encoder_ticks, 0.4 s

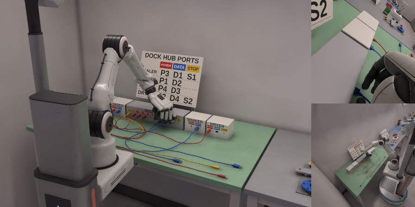R joints -4 32 99 -59 76 105, 619 -89 40, 2 4 -100, -18 -98 -4, 10, tips 25 43 155, 25 87 157, 9 62 105, -14 56 92, -30 55 84. Torso joints 521. Base. Camera -1066 -736 831, 87 36 -35, 38 -92 -1
2005,2407,3172,1374,2910,3241,10,25,43,155,25,87,157,9,62,105,-14,56,92,-30,55,84,521,0,0,2048

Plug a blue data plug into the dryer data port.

2005,2319,3256,1379,2929,3242,8,24,45,155,25,87,157,9,62,105,-14,57,94,-30,56,84,521,0,0,2048
